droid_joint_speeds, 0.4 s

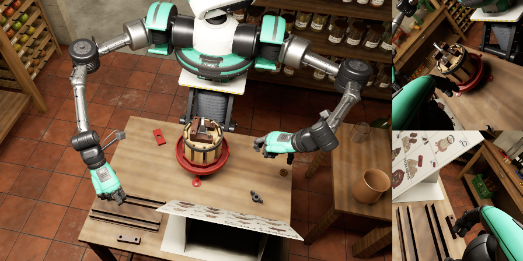R joints 96 49 -102 76 109 -46 -23, 605 -219 149, -2 0 -100, 72 69 -1, 41, tips 15 19 125, 24 75 126, 7 75 125, -10 40 66, -21 39 60. L joints 101 67 -88 92 130 -94 -79, 422 271 273, 0 0 -100, 33 94 0, 90, tips 15 6 124, 24 -100 125, 6 -99 125, -10 -40 66, -22 -39 60. Torso joints 311. Base. Camera 1008 140 1146, -58 -12 -81, -21 98 0

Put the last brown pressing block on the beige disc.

[-0.03, -0.73, -0.50, -0.71, -0.53, 0.41, 1.52, 0.57, 0.000, 0.000, 0.000, 0.000, 0.000, 0.000, 0.000, 0.000, 0.000, 0.000, 0.000, 0.000, 0.000, 0.000, 0.000, 0.01, 0.00, 0.01, 0.00, 0.00, -0.01, 0.01, 0.06, 0.000, 0.000, 0.000, 0.000, 0.000, 0.000, 0.000, 0.000, 0.000, 0.000, 0.000, 0.000, 0.000, 0.000, 0.000, -0.004, 0.000, 0.000, 0.000]
